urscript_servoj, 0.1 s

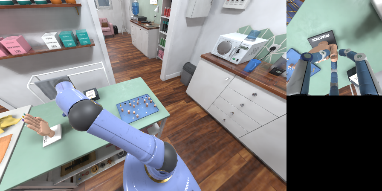R joints -54 47 -36 68 27 73 -1, 531 326 157, 0 0 -100, 94 34 0, 28, tips 0 -22 146, 19 11 147, -20 11 146. Torso joints 527. Base. Camera 13 117 732, 62 -30 -72, -43 -90 0
servoj([-0.9431, 0.8263, -0.6284, 1.1836, 0.4719, 1.2666, -0.0113])
rq_move(204)
set_thumb([0.000, -0.022, 0.146])
set_index([0.019, 0.011, 0.147])
set_middle([-0.020, 0.011, 0.146])
set_torso([0.527])
set_base([0.000, 0.000, 0.0000])

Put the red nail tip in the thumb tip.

servoj([-0.9422, 0.8207, -0.6296, 1.1744, 0.4683, 1.2796, -0.0079])
rq_move(202)
set_thumb([0.000, -0.023, 0.146])
set_middle([-0.020, 0.011, 0.147])
